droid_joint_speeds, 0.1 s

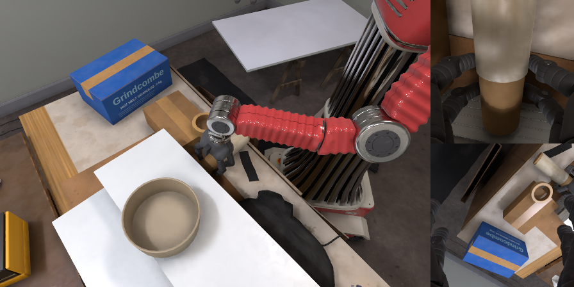R joints 86 5 -70 86 83 -109 -11, 469 54 462, 0 0 -100, 0 100 0, 126, tips 18 -74 147, 18 74 147, -18 74 147, -18 -74 147. L joints 20 21 -13 76 -153 82 150, 520 322 56, 14 -7 -99, -79 59 -15, 48, tips 18 31 146, 18 -32 146, -18 -30 146, -18 30 146. Torso joints 580. Camera 445 760 761, 9 -58 -81, -99 -14 0

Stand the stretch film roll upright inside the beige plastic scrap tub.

[0.00, 0.00, 0.00, 0.00, 0.00, 0.00, -0.01, 0.00, 0.000, 0.000, 0.000, 0.000, 0.000, 0.000, 0.000, 0.000, 0.000, 0.000, 0.000, 0.000, -0.41, 0.29, 0.12, 1.09, 0.05, 0.25, 0.09, 0.74, 0.000, 0.000, 0.000, 0.000, 0.000, 0.000, 0.000, 0.000, 0.000, 0.000, 0.000, 0.000, 0.000]
